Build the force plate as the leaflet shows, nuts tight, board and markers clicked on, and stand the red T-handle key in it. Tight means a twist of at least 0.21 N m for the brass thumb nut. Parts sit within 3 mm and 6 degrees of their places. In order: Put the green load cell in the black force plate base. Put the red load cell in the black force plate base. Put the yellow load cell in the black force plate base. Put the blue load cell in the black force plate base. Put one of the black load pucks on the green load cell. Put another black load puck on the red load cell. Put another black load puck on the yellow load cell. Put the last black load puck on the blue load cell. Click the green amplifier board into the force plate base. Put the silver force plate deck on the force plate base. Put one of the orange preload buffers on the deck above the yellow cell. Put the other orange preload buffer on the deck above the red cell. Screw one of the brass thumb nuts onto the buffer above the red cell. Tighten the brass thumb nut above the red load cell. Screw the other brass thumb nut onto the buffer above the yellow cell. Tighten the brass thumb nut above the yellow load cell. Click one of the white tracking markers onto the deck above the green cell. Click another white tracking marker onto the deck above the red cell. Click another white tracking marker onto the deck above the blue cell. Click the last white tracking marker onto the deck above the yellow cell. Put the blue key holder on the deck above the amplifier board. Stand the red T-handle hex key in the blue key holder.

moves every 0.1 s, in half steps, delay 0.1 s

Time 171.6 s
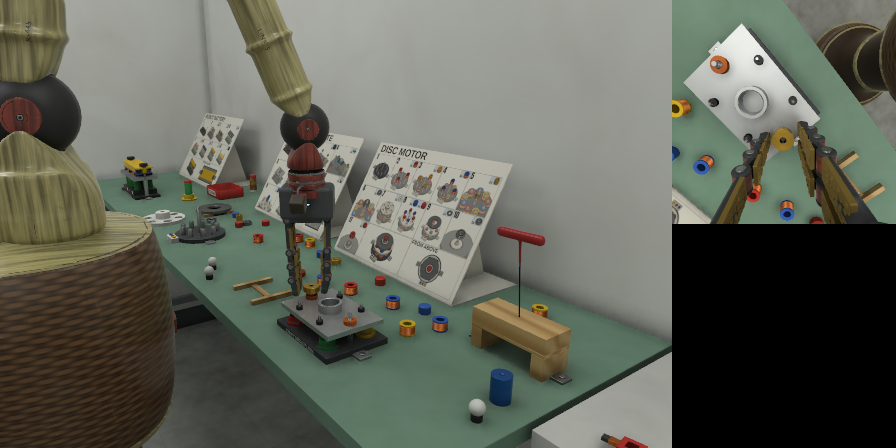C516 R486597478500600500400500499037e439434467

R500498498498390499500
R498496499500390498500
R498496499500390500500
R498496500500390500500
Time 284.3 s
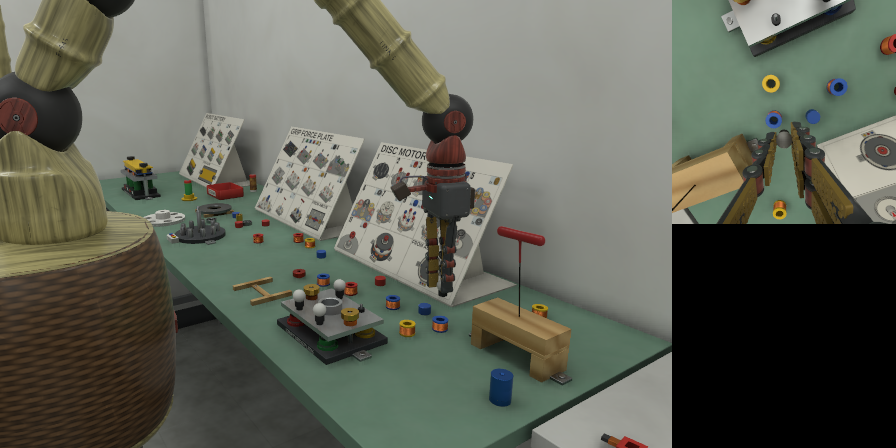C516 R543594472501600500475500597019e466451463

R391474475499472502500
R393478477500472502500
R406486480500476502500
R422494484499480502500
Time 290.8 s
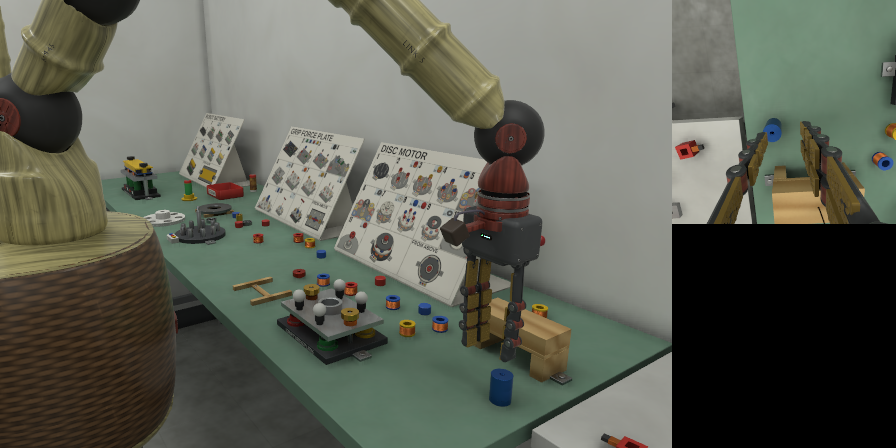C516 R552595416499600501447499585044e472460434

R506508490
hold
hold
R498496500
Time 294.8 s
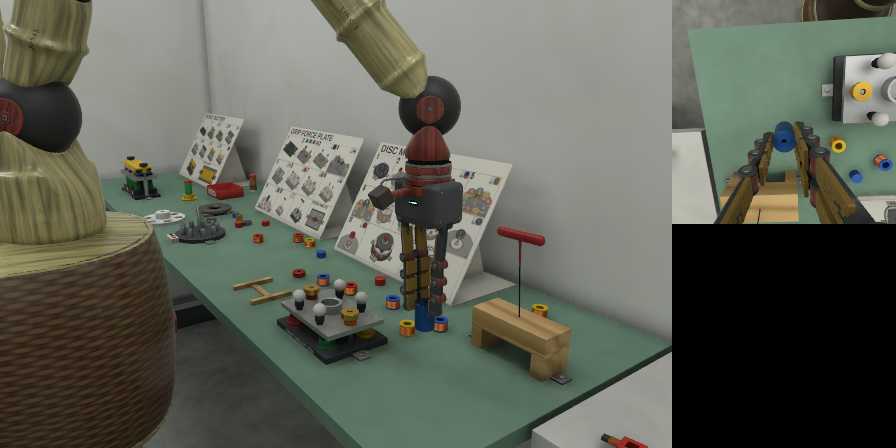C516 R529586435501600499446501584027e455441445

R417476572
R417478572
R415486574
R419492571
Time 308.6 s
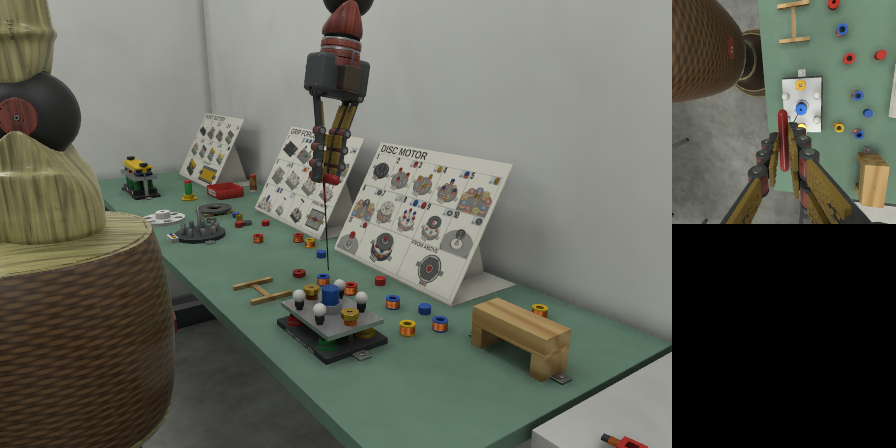C516 R494545464484598487583520553011e418418460

R501526504500500498500
R501526504
R500520502
R498516500
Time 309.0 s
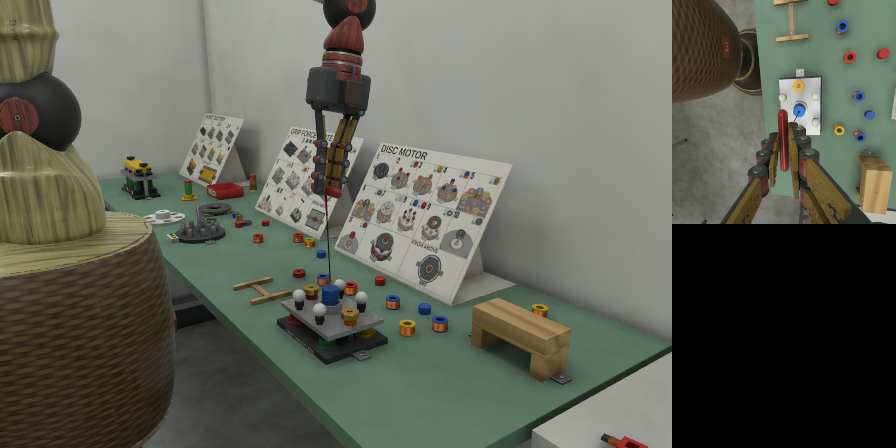C516 R495550465485598487583520552011e421420461

R498514499
R498514499
R498516499
R498518499502500500500
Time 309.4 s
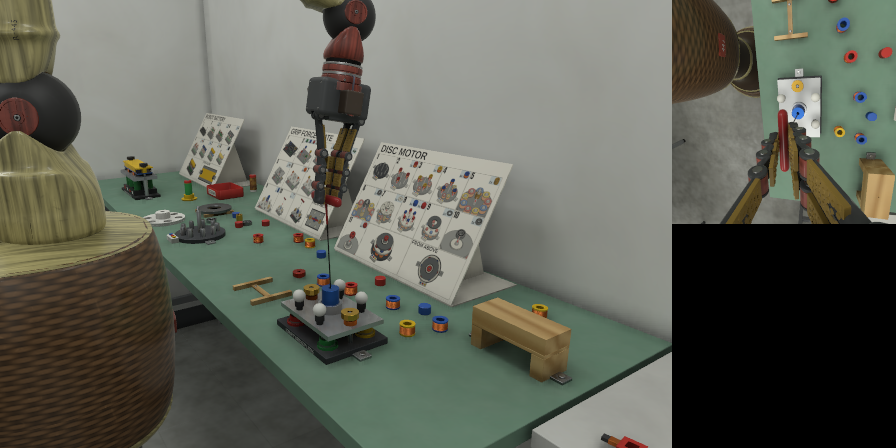C516 R495554465485598487583520552011e423421461

R497518497501500498500
R497518497
R497518497501498498500
R497516497501498498500
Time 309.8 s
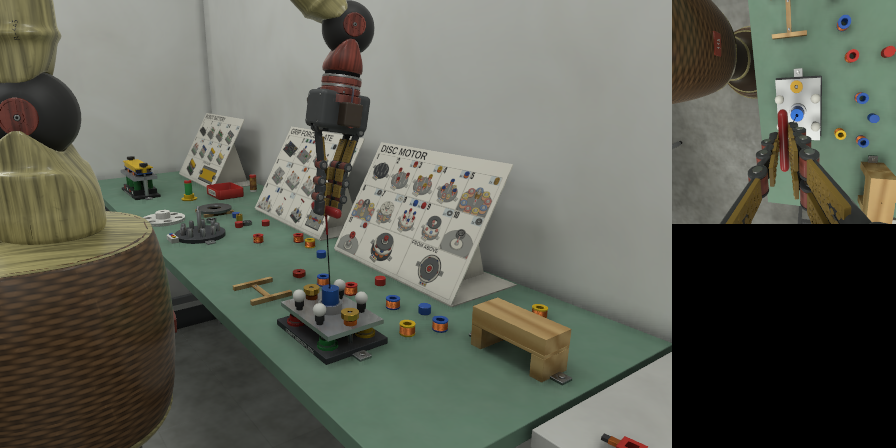C516 R495558465485598488583519553011e425422461

R498512499
hold
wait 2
R498498499500500500519
hold
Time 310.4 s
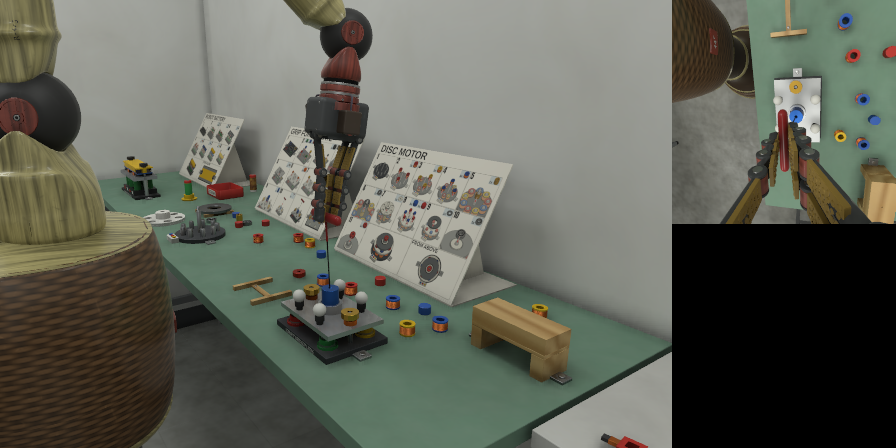C516 R495561465486598488583518553011e426423461

hold
hold
hold
hold
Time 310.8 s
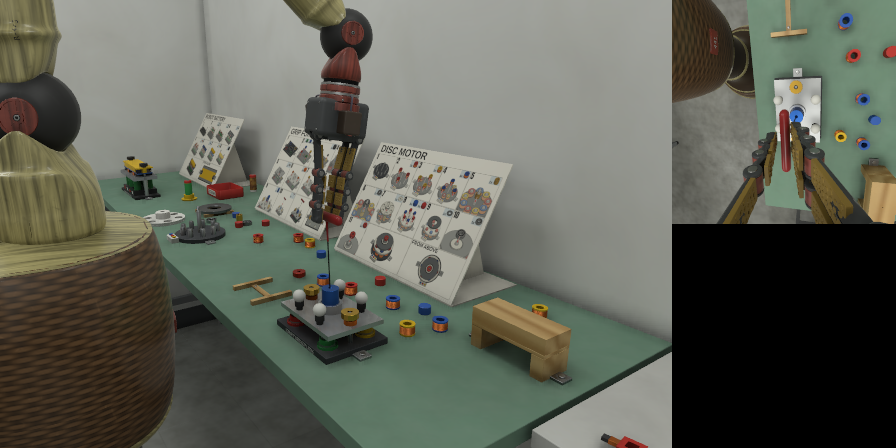C516 R495561465486598488583518553023e426423461

hold
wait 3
R500490500
R500482500
R500470502
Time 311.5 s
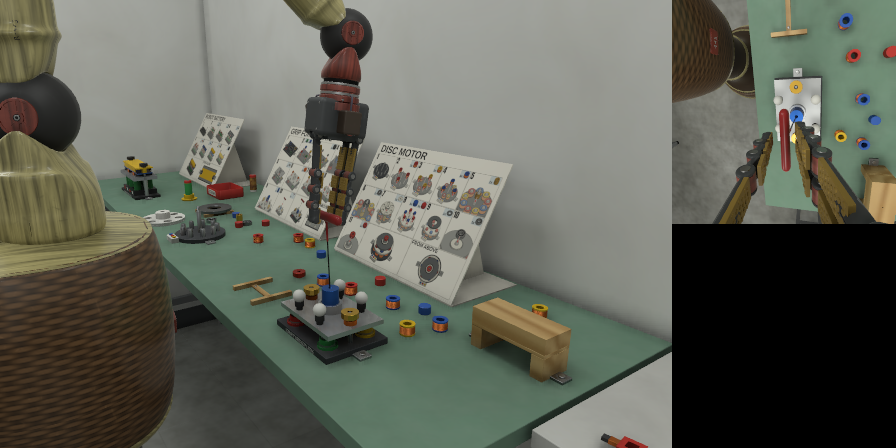C516 R495561465486598488583518553030e426423461

R497458503500500500508
R493440504
R486430503500500500530
R474428502
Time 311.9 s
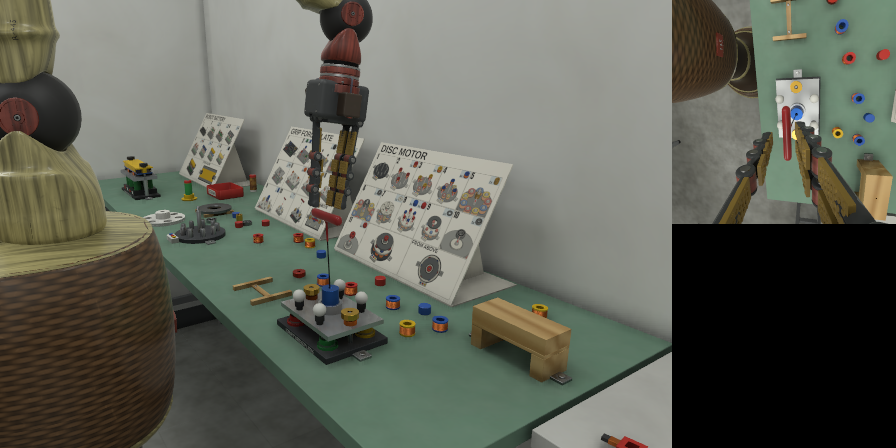C516 R495553465486598488583518553030e421420460

R465434500
R461448499
R465462498
R473476498
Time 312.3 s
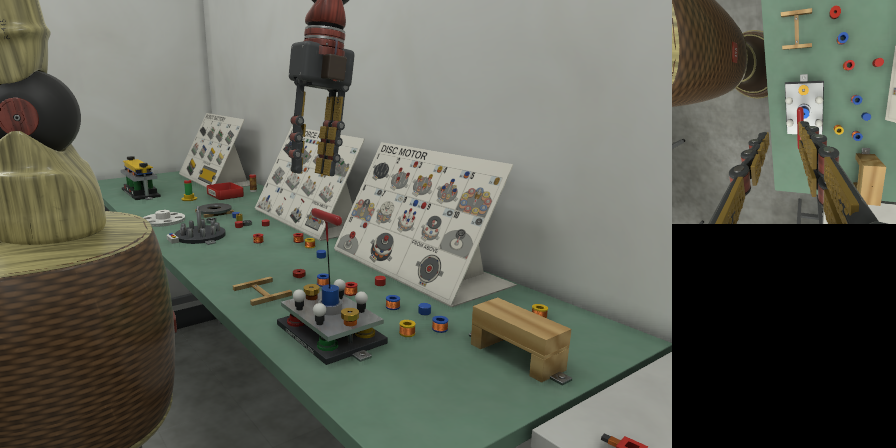C516 R488539466487598488583517554044e409415459

R483486498
R491494498
hold
R497498497
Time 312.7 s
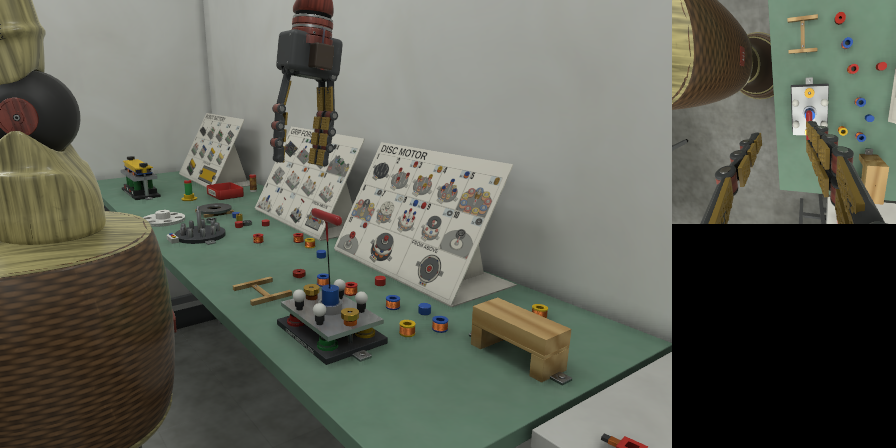C516 R485536466487598488583518554060e405414458

hold
hold
hold
hold
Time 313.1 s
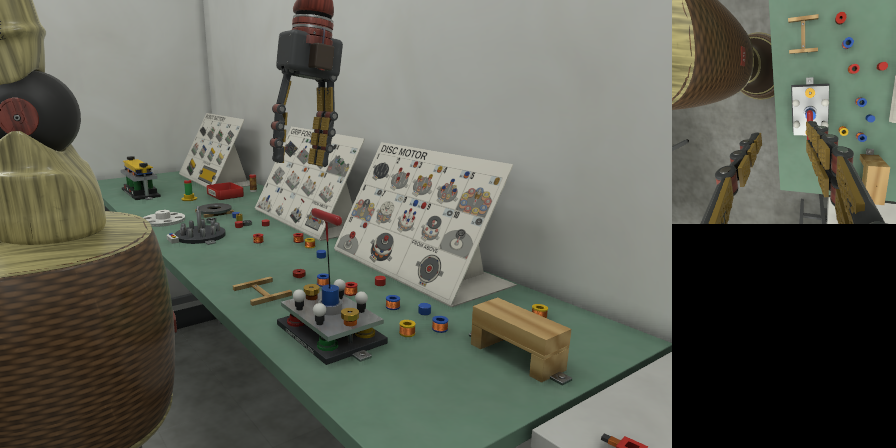C516 R485536465486598488583518553060e405414458

hold
hold
hold
hold
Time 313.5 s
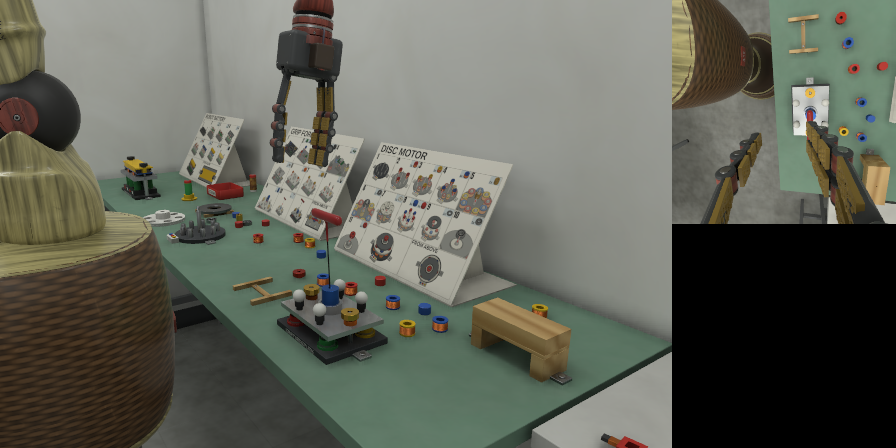C516 R485536465486598488583518553060e405414458

hold
hold
hold
hold
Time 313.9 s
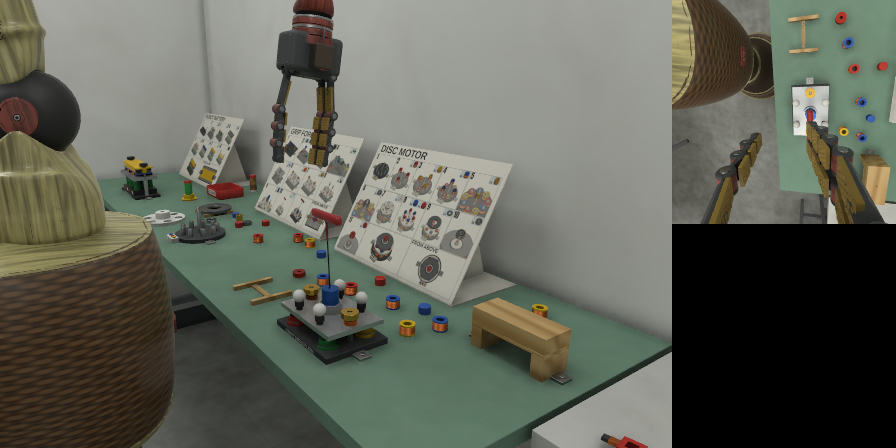C516 R485536465486598488583518553060e405414458

done
